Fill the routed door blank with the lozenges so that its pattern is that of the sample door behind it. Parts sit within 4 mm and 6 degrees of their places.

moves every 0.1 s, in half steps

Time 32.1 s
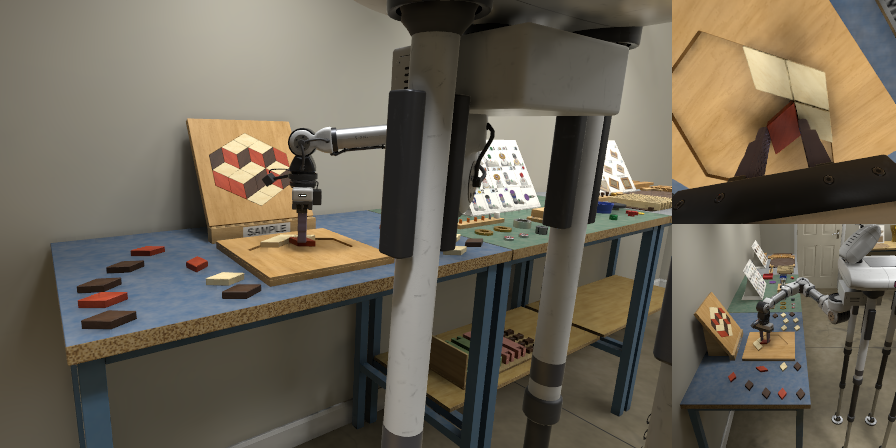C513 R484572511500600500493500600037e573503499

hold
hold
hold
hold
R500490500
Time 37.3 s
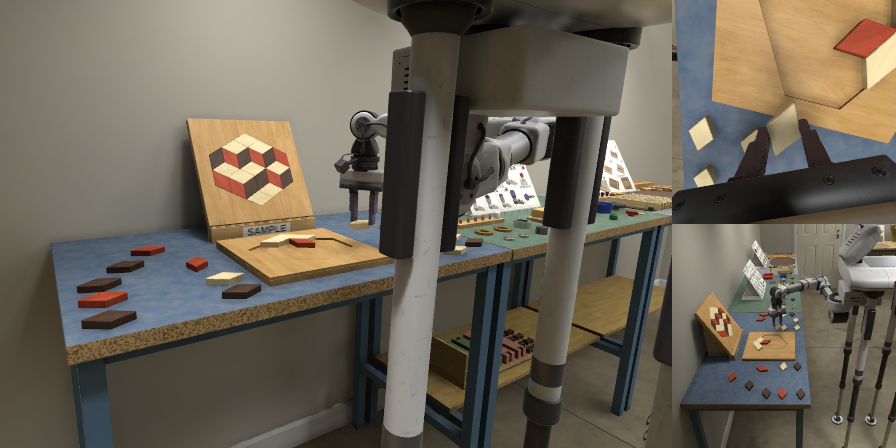C513 R518561512500600500412500547037e602505481

R390502463500496500500
R391502464
R395508466500498500500
R405516468500498503500
R425526474500496503500e431516537
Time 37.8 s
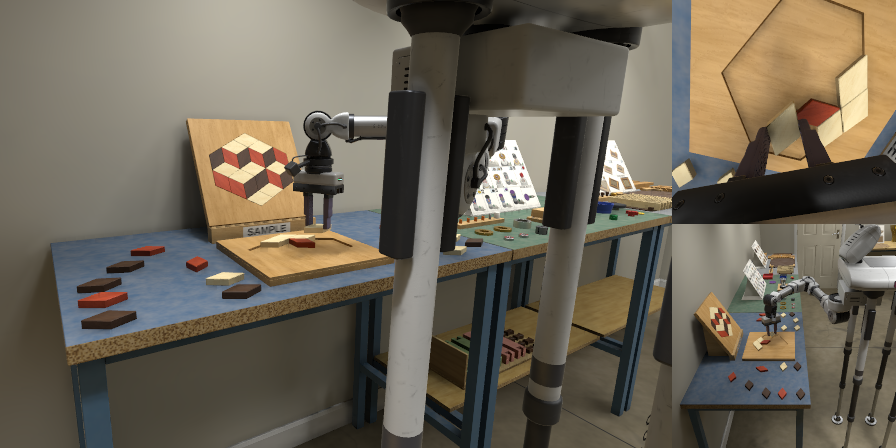C513 R491563503501600500411501545037e581503495

R453534484
R476530492
R492516497
hold
hold
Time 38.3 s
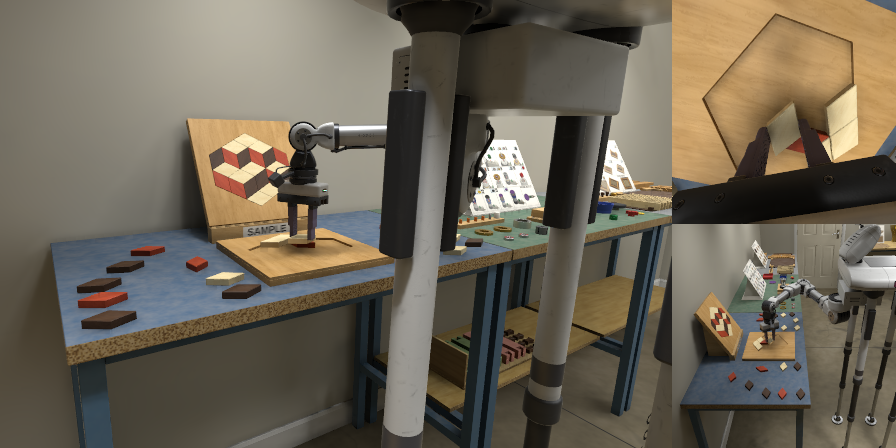C513 R485568501500600500410500544037e575506498

R500506500
R500514500
R500520500
R500518500
R500518500
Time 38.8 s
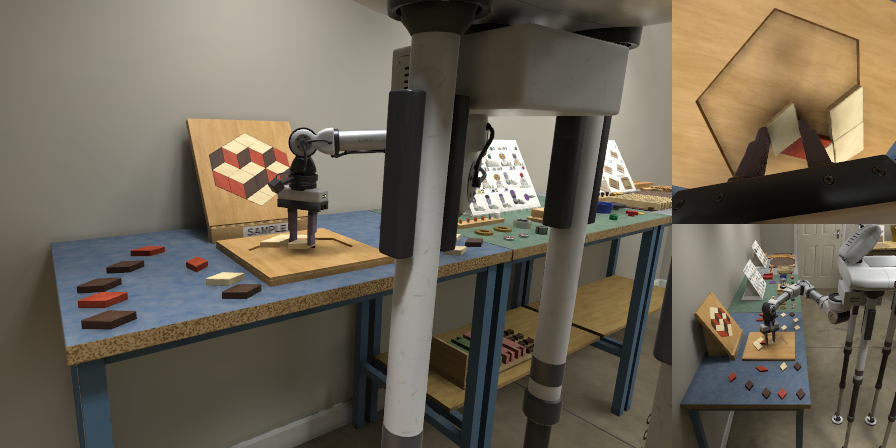C513 R485572501500600500410500544037e575508499

R500514500
R500508500
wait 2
R500502500500500500515
R500502500500500500506
hold
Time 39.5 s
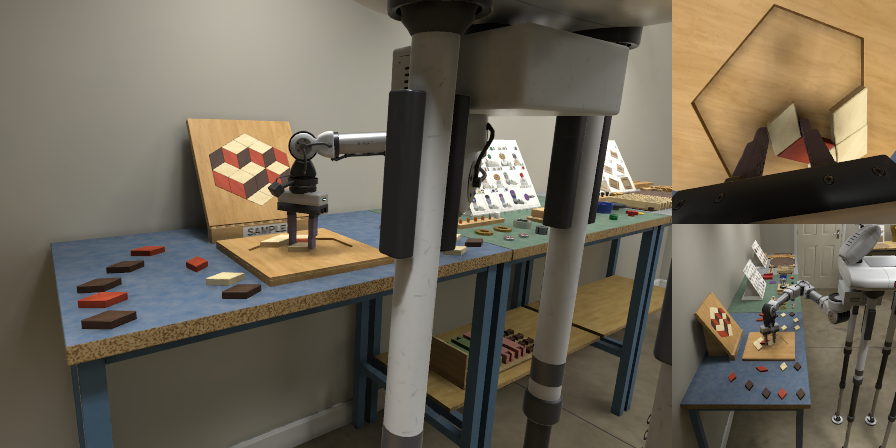C513 R485573501500600500410500544049e575508499

hold
R500488500
R500470500
R495454483500500500509
R485450454
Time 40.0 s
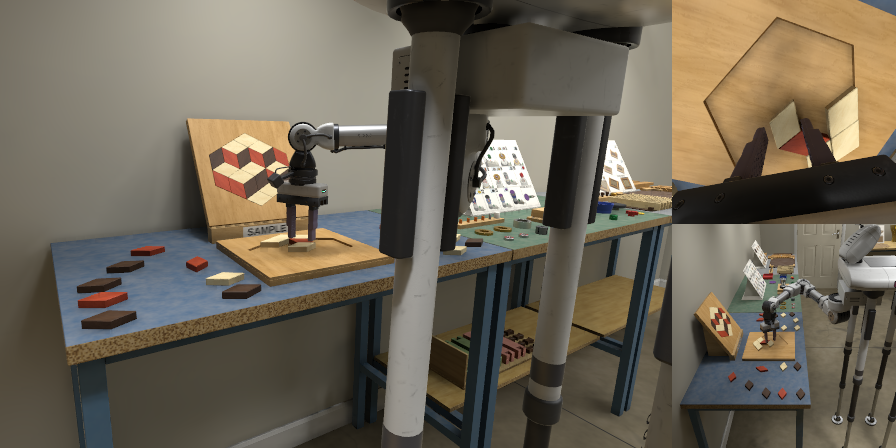C513 R484567499500600500410500544043e575506498

R473458421
R466476401
R463490390
R462498388500498500500
R462500388
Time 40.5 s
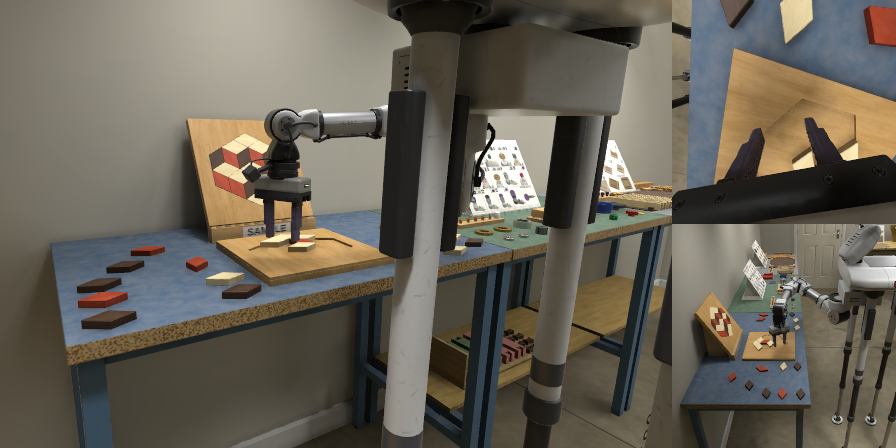C513 R475563473500600501410500543052e563500501

R463500387
R463500387
R462504388
R463512392
R466524401
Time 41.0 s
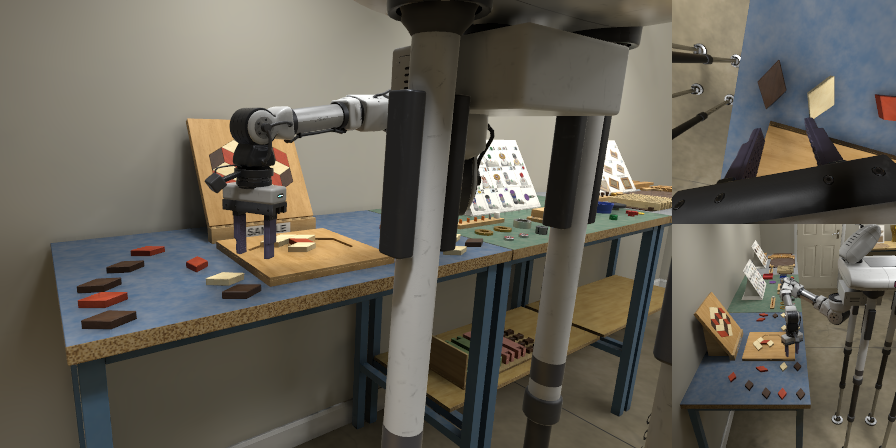C513 R466564446500600501410500543052e538494502

R475534423
R483540453
R492534477
hold
R500504500500498500500
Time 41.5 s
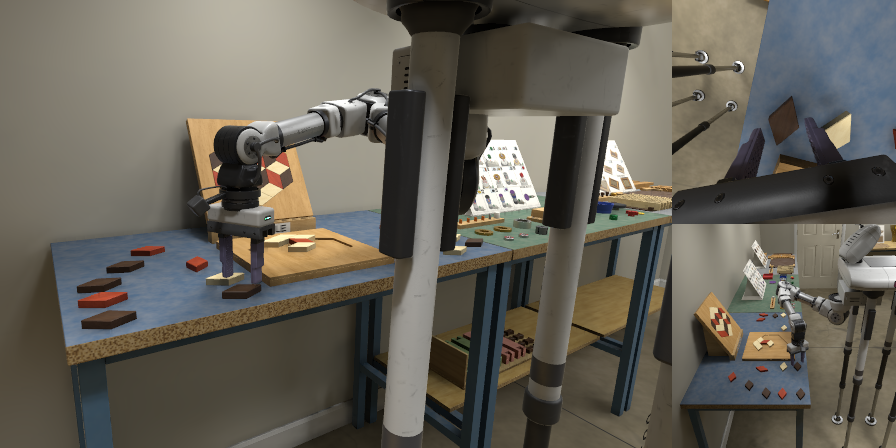C513 R463571437500600500410500543052e524496501

hold
R500500500
R500502500
R500516500
R500530500500498500495
R500530500
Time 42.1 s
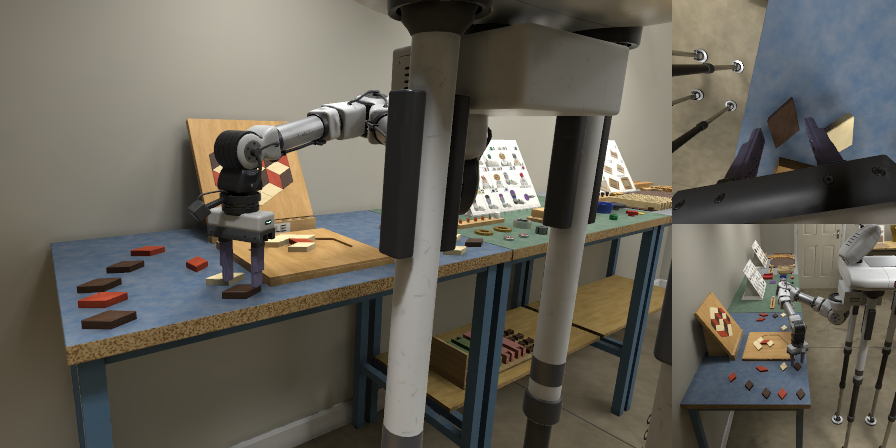C513 R463574437500600500409500542052e523497501

R500520500
hold
hold
R500500500
R500500500500500500460
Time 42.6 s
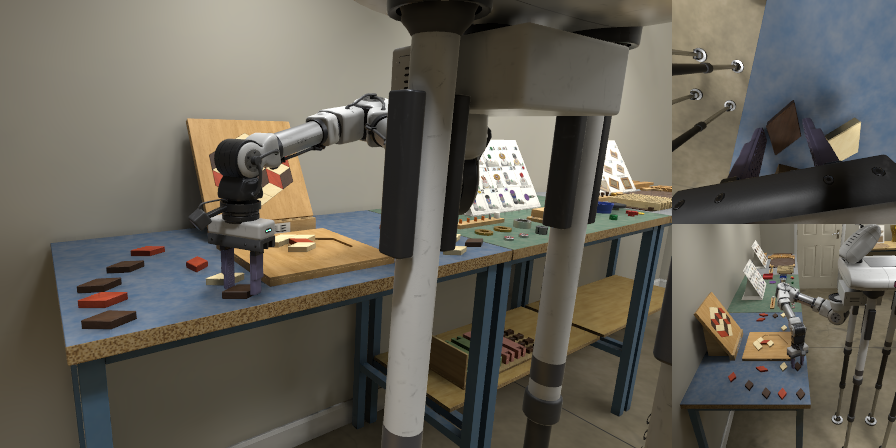C513 R463577437500600500409500542047e523498501

R500500500500500500460
R500500500500500500490
R500500500500500500490
R500490500500500500490
R500472500
R504450510500492500500
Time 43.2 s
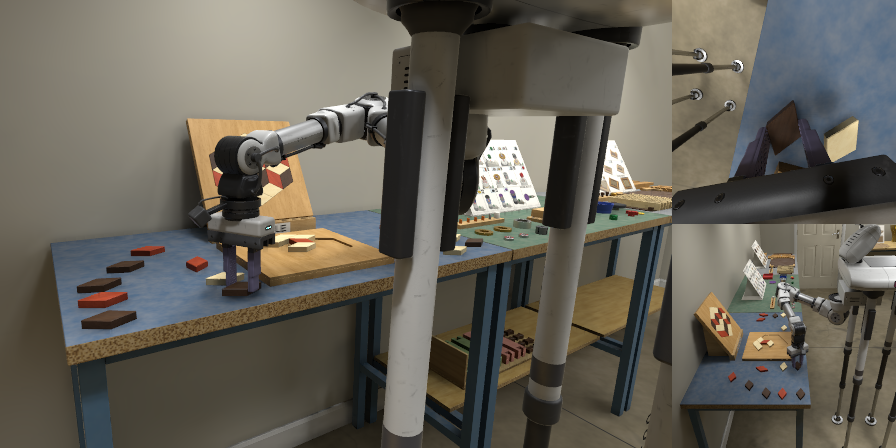C513 R463574437500600500409500542037e523497501

R513432526500478500500
R525436548499466499500
R535454568499460499500
R542476584500460500500
R546488591500460500500
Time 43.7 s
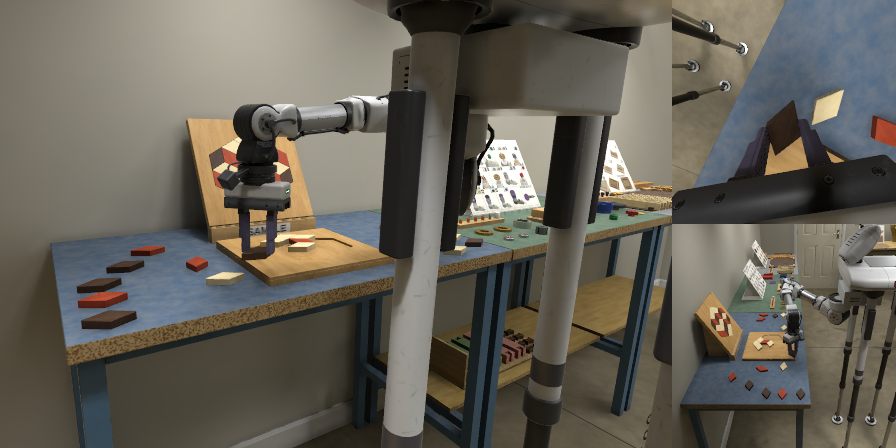C513 R469561450500600500401500516037e543497503

R547496592501460499500
R546500591501460499500
R545502590501460499500
R546500591501460499500
R544500592500460500500
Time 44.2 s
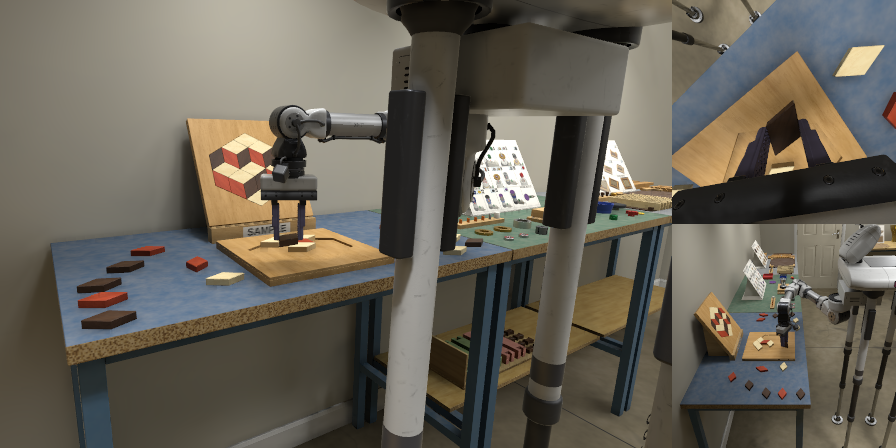C513 R481561473500600500402500481037e567505501

R546502591500460500500
R543510588501460499500
R542518584501462499500
R535526568501468499500
R524534546500476500500
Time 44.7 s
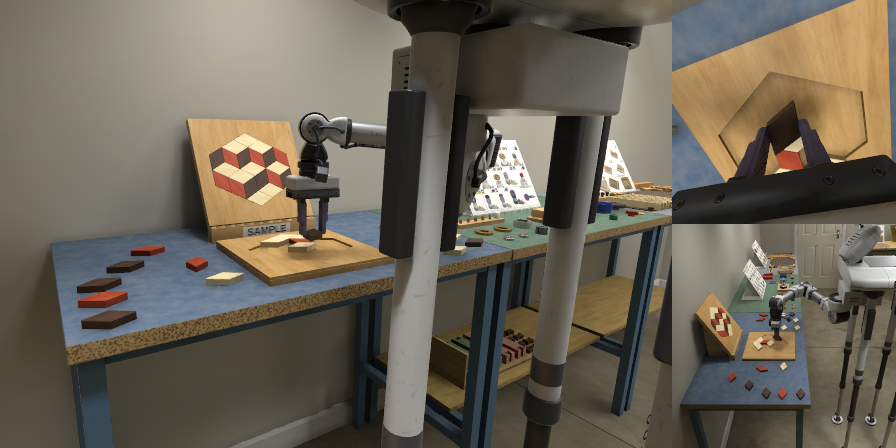C513 R492564494500600499413500450037e582513496

R510530523501484501500
R502518509
hold
hold
hold
R499506499
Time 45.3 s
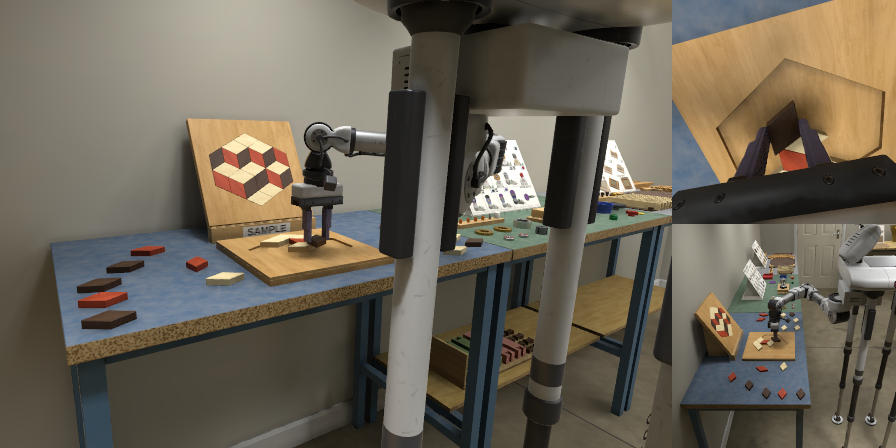C513 R493568497500600500417500444037e584516496

R499512499500498500500
R499518499
R500518500
R500516500
R500514500
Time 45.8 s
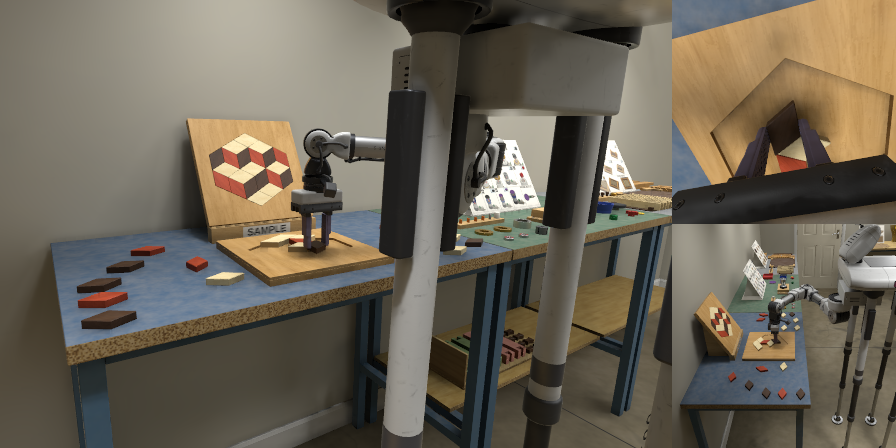C513 R493572497500600500418500443037e584517496

R500510500
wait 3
R500500500500500500514
R500500500500500500506
hold
hold
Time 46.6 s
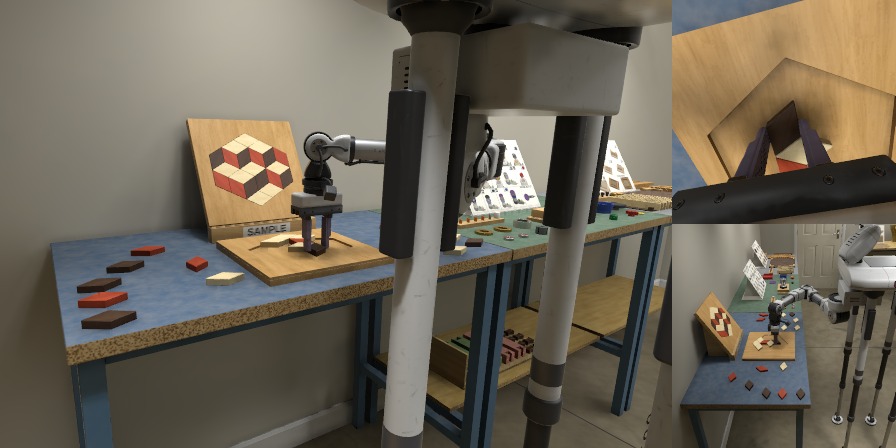C513 R493573497500600500418500443038e584518496

hold
hold
R500488500
R500470500
R517456504501508499509
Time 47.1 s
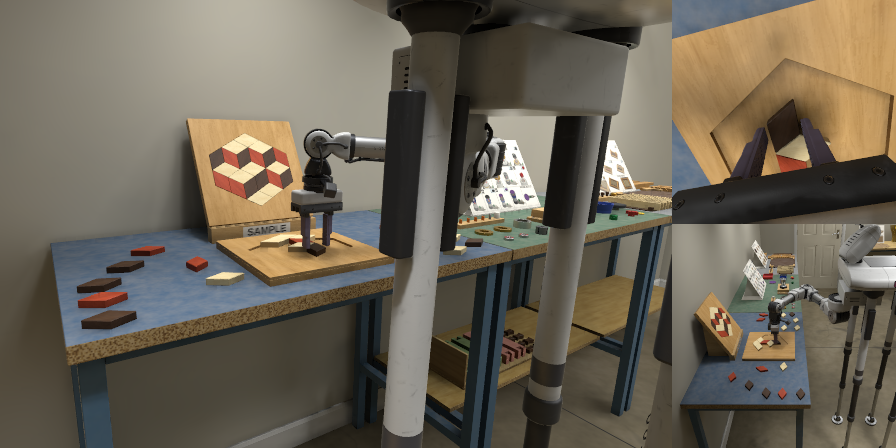C513 R493571497500600500418500443043e584517496

R546450509500522500500
R577458516500534500500
R598474521500540500500e584500441
R605490523499542499500e588506433
R608498523499540499500
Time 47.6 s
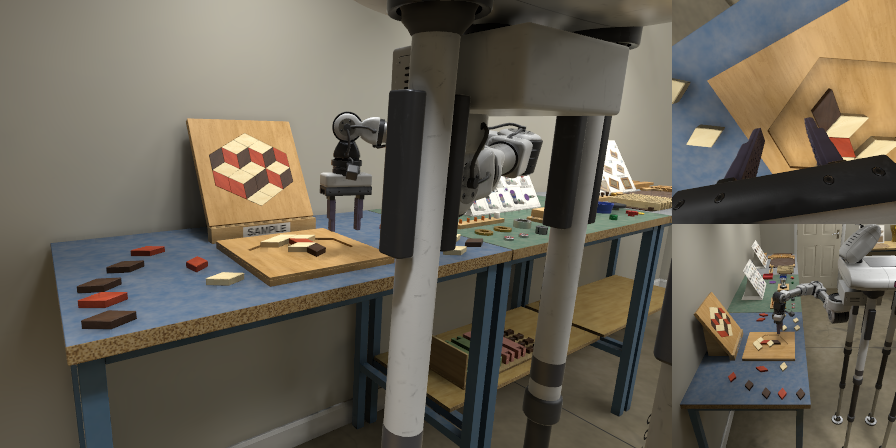C513 R512562501500600500405500468052e600514484

R608500523500540500500
R611500523500540500500
R611500523500542500500
R608500523499542499500
R608500523500540497500
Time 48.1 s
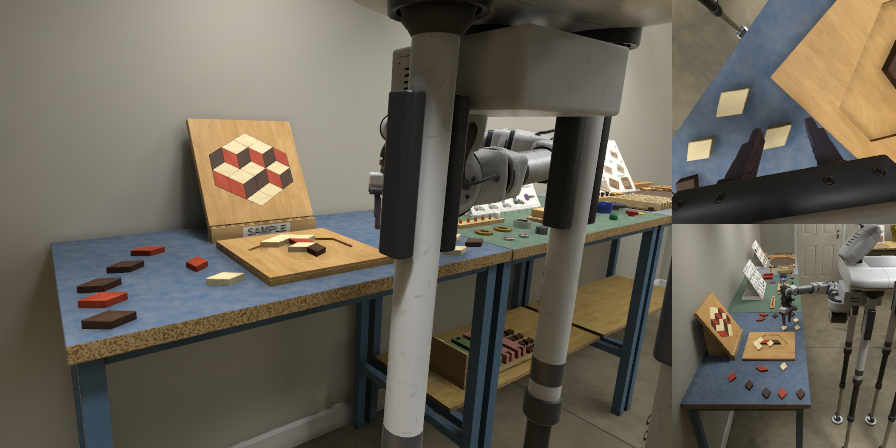C513 R539562506499600500400499504052e618516463

R610500521500540497500
R610500521500540500500
R608502523500540500500
R605510523500540500500
R598522521501538499500
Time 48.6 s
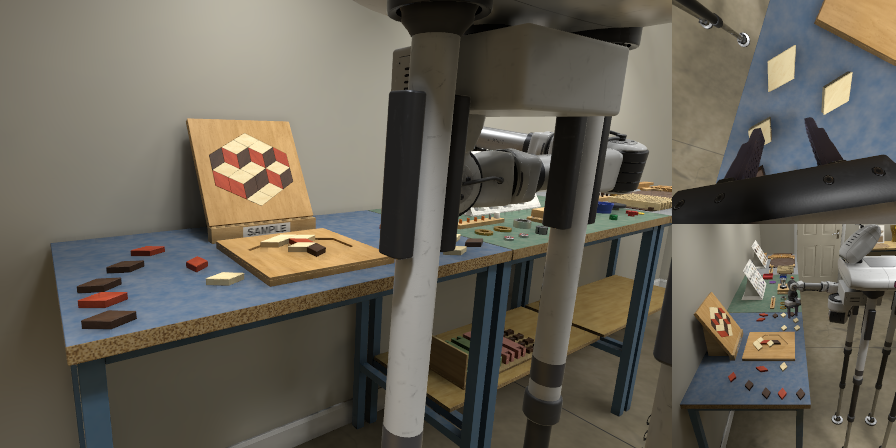C513 R567563512500600500407500538052e627517445

R577534516501532499500
R549540509500522500500
R524534505500514500500
R508518503
hold
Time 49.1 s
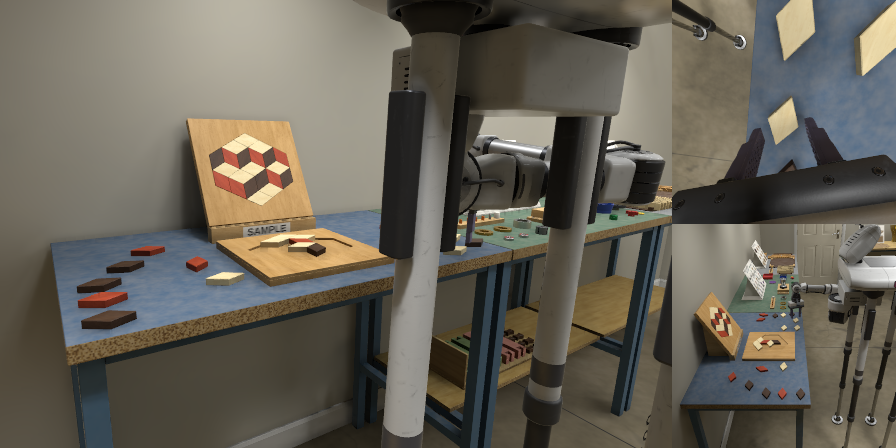C513 R578571514500600500416500554052e629521439

hold
R500516500
R500532500499500499495
R500532500
R499520499500500500500
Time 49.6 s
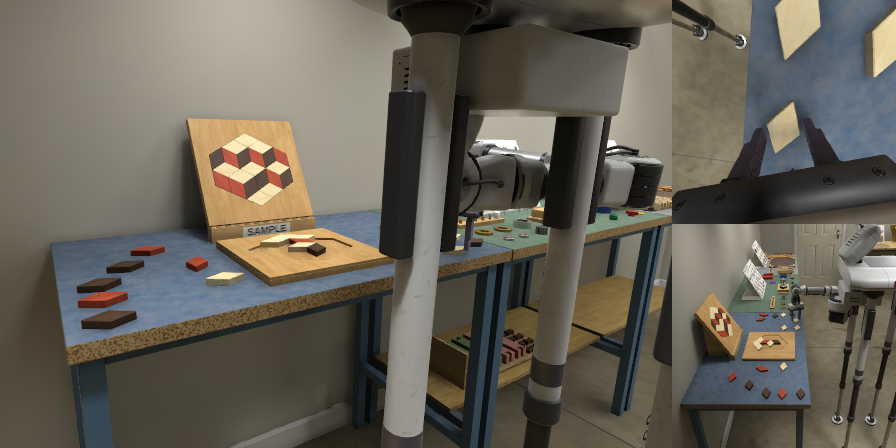C513 R578576514500600499416501554047e629523440

R500508500
hold
hold
R500500500500500500460
R500500500500500500460
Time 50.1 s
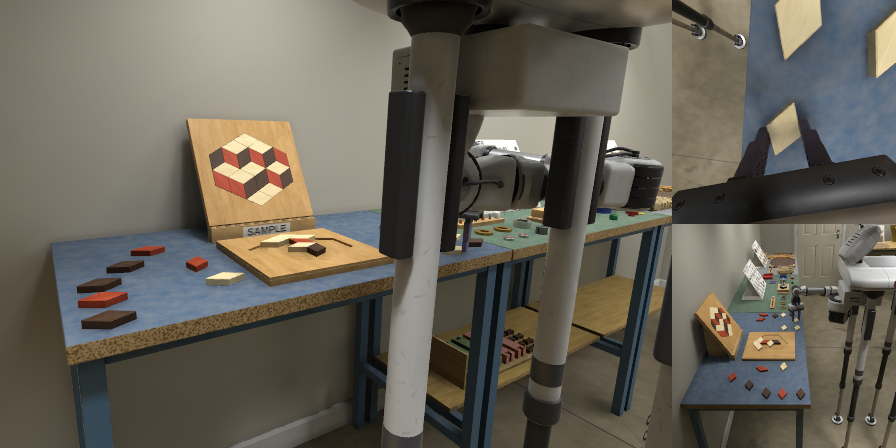C513 R578576514500600500416500554037e629524439

R500500500500500500490
R500500500500500500490
R500498500500500500490
R500480500
R496460498
R478438493500498500500
R454430488
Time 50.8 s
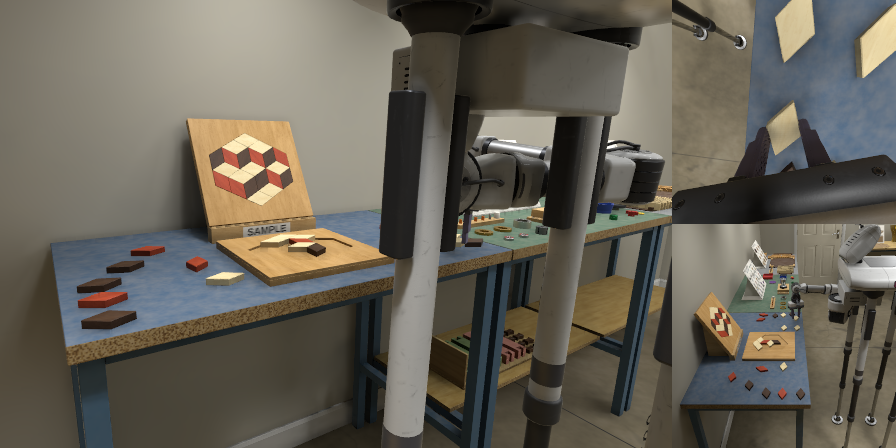C513 R577569514500600500416500554037e628520440

R421442483500496500500
R399466476e481484553
R388486473500496500500e475492564
R385496473499496501500e470488568
R385500473499496501500e463486575
